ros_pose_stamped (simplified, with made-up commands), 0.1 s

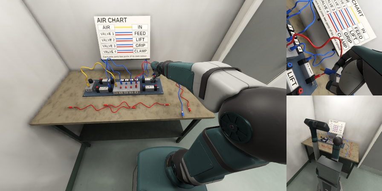R 587 82 1068, 42 -15 -90, 85 41 33, 1, tips 17 34 106, 18 56 109, 6 45 63. Base. Head 0 49. Camera 18 172 1473, 66 0 -75, -1 -100 0
pose: {position: {x: 0.5868, y: 0.0816, z: 1.0681}, orientation: {x: 0.542, y: 0.809, z: 0.058, w: 0.222}}
gripper: {position: 0.0012}
thumb: {thumb_x: 0.0172, thumb_y: 0.0342, thumb_z: 0.1064}
index: {index_x: 0.0184, index_y: 0.0558, index_z: 0.1092}
middle: {middle_x: 0.0060, middle_y: 0.0451, middle_z: 0.0628}
base: {forward: 0.0000, left: 0.0000, turn_left: 0.000}
head: {pan: -0.007, tilt: 0.849}

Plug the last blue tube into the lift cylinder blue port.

pose: {position: {x: 0.5999, y: 0.1120, z: 1.0355}, orientation: {x: 0.425, y: 0.852, z: 0.009, w: 0.306}}
gripper: {position: 0.0000}
thumb: {thumb_x: 0.0199, thumb_y: 0.0536, thumb_z: 0.0937}
index: {index_x: 0.0240, index_y: 0.0334, index_z: 0.0917}
middle: {middle_x: 0.0060, middle_y: 0.0451, middle_z: 0.0629}
head: {pan: -0.008, tilt: 0.849}
